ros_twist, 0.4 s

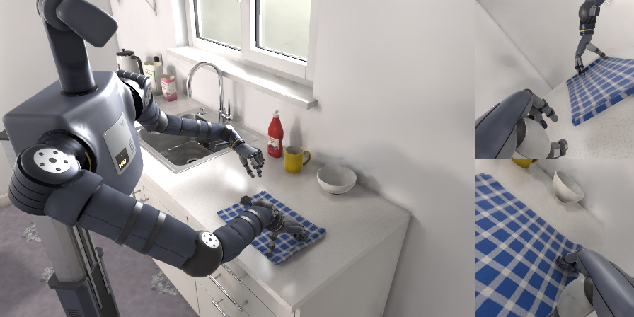R 528 142 926, 1 0 -100, 71 71 1, 96, tips 15 -12 123, 21 105 125, 4 106 125, -13 107 122, -28 104 102. L 414 479 963, 39 -35 -85, -63 57 -53, 19, tips 15 -23 124, 15 -70 126, 6 -44 75, -10 -40 66, -22 -39 60. Camera 498 -744 1789, -11 85 -52, 99 11 -3

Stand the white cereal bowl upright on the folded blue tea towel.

right_twist: {linear: {x: 0.000, y: 0.000, z: 0.000}, angular: {x: 0.00, y: 0.00, z: 0.00}}
right_gripper: {position: 0.096}
right_thumb: {thumb_x: 0.000, thumb_y: 0.000, thumb_z: 0.000}
right_index: {index_x: 0.000, index_y: 0.000, index_z: 0.000}
right_middle: {middle_x: 0.000, middle_y: 0.000, middle_z: 0.000}
right_ring: {ring_x: 0.000, ring_y: 0.000, ring_z: 0.000}
right_little: {little_x: 0.000, little_y: 0.000, little_z: 0.000}
left_twist: {linear: {x: 0.003, y: -0.004, z: -0.001}, angular: {x: 0.15, y: 0.16, z: -0.02}}
left_gripper: {position: 0.019}
left_thumb: {thumb_x: 0.000, thumb_y: 0.000, thumb_z: 0.000}
left_index: {index_x: 0.000, index_y: 0.000, index_z: 0.000}
left_middle: {middle_x: 0.000, middle_y: 0.000, middle_z: 0.000}
left_ring: {ring_x: 0.000, ring_y: 0.000, ring_z: 0.000}
left_little: {little_x: 0.000, little_y: 0.000, little_z: 0.000}
